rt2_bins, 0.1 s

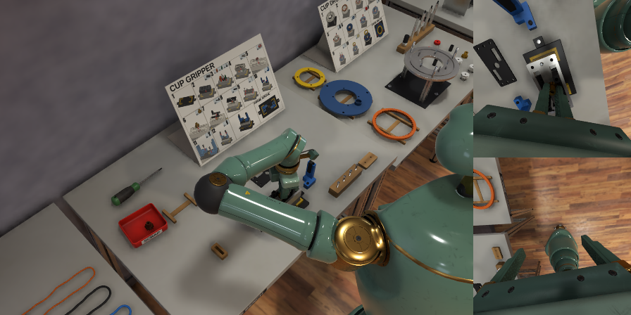R 330 -360 233, 0 0 -100, -77 -64 0, 110. L 399 263 95, -1 1 -100, -100 7 1, 12. Base. Camera -325 598 1184, 62 -17 -76, -26 -97 0

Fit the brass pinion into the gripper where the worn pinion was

0 128 128 128 128 128 128 0 128 128 128 128 128 127 194 128 128 128
